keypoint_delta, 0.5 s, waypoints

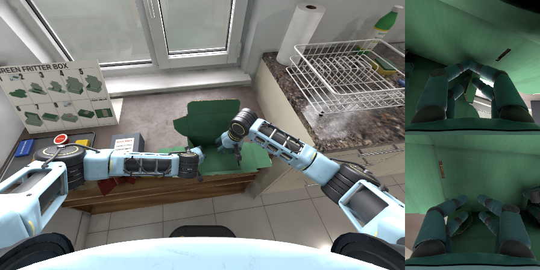R 103 615 344, -12 98 12, -98 -10 -14, 16, tips 19 -17 131, 19 16 131, -19 20 132, -19 -17 132. L -34 636 327, 5 81 58, -92 27 -29, 0, tips 17 0 128, 19 -9 130, -19 -7 132, -19 6 129. Base. Head 0 56. Camera 1399, 0 83 56, 100 0 0

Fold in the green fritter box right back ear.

R502503504504501500495500498t500500500i500501500m500497499r500501500 L501517499497502497497503496t501483490i500534478m500534475r500470480 B500500500
